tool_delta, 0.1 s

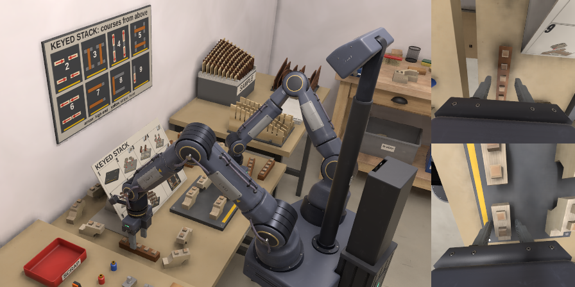R 129 1061 1401, 0 100 0, -90 0 43, 52. L -199 1048 1080, 0 100 0, 43 0 90, 52. Base. Camera 1105, 3 52 86, 100 -6 0

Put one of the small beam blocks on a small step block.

R500500492500500500500 L500500500
